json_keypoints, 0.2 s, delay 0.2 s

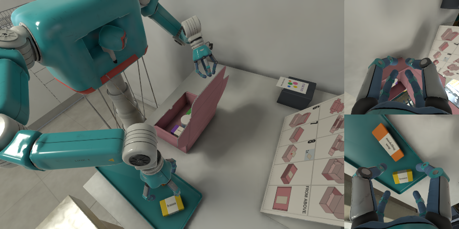R 560 -271 104, 8 0 -100, 100 -3 8, 82, tips 0 -48 123, 47 0 123, 0 47 123, -47 0 123. L 443 228 134, 55 -20 -81, 65 72 26, 26, tips 0 20 123, 20 0 123, 0 -20 123, -20 0 123. Base. Camera 720 -349 605, -45 47 -76, 80 59 -11
{"right": {"points": [550.2, -271.2, 223.9, 509.6, -269.8, 100.1, 611.1, -272.5, 108.7], "thumb": [0.0, -47.8, 122.8], "index": [46.9, 0.0, 122.9], "middle": [0.0, 47.5, 122.8], "ring": [-47.1, 0.0, 123.0]}, "left": {"points": [377.2, 252.5, 231.0, 458.4, 244.9, 140.1, 428.6, 211.9, 127.9], "thumb": [0.0, 19.7, 122.9], "index": [19.7, 0.0, 123.0], "middle": [0.0, -19.8, 123.1], "ring": [-19.7, 0.0, 123.0]}, "base": [0.0, 0.0, 0.000]}

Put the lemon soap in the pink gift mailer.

{"right": {"points": [588.5, -295.7, 189.5, 550.1, -303.0, 65.1, 650.7, -288.7, 75.1], "thumb": [0.0, -47.1, 122.8], "index": [47.3, 0.0, 122.9], "middle": [0.0, 47.8, 122.8], "ring": [-46.8, 0.0, 123.0]}, "left": {"points": [377.3, 252.7, 231.0, 458.5, 245.0, 140.0, 428.7, 212.1, 127.8], "thumb": [0.0, 19.4, 122.9], "index": [19.8, 0.0, 123.0], "middle": [0.0, -19.9, 123.1], "ring": [-19.8, 0.0, 122.9]}}
